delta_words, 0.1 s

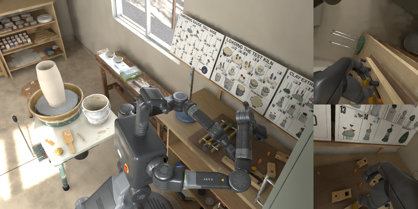R 522 1114 970, -2 98 19, 99 4 -10, 36, tips 15 21 124, 24 72 125, 6 72 125, -10 40 66, -21 39 59. L 440 1235 895, 48 87 9, -44 16 89, 25, tips 15 -27 124, 23 -67 125, 6 -67 125, -10 -40 66, -21 -39 60. Base. Camera 1315, 0 67 74, 100 0 0

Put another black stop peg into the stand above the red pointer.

R right 0 close 1t500500500i500500500m500500500r500500499l500500500 L down 18 tipaway 1 tipright 1 close 3t500498500i500502500m500503500r500500500l500500500 B500500500
